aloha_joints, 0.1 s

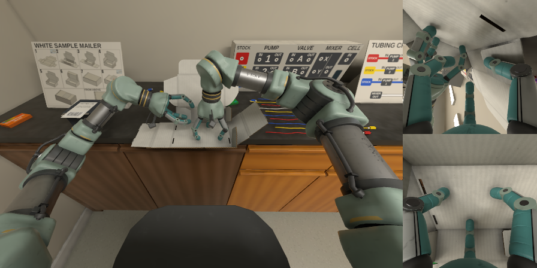R joints 97 16 -83 90 -125 121 154, 498 -30 17, 0 1 -100, 50 87 1, 79, tips 0 -48 147, 41 24 147, -41 24 147. L joints 65 35 -45 92 -100 82 83, 560 58 62, 12 -86 -49, 55 47 -69, 58, tips 0 36 146, 32 -19 147, -32 -19 147. Torso joints 293. Base. Head 0 43. Camera 104 1 379, 73 0 -68, 0 -100 0
[1.138, 0.614, -0.777, 1.612, -1.740, 1.437, 1.453, 0.41, 0.000, 0.036, 0.146, 0.032, -0.019, 0.147, -0.032, -0.019, 0.147, 1.691, 0.282, -1.453, 1.577, -2.182, 2.117, 2.679, 0.56, 0.000, -0.048, 0.147, 0.041, 0.024, 0.147, -0.041, 0.024, 0.147, 0.293, 0.000, 0.000, 0.000, 0.000, 0.751]

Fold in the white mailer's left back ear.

[1.138, 0.610, -0.778, 1.603, -1.741, 1.435, 1.448, 0.41, 0.000, 0.037, 0.147, 0.032, -0.018, 0.147, -0.032, -0.019, 0.147, 1.661, 0.282, -1.468, 1.584, -2.198, 2.097, 2.688, 0.62, 0.000, -0.051, 0.148, 0.047, 0.028, 0.148, -0.043, 0.027, 0.148, 0.292, 0.000, 0.000, 0.000, 0.000, 0.751]
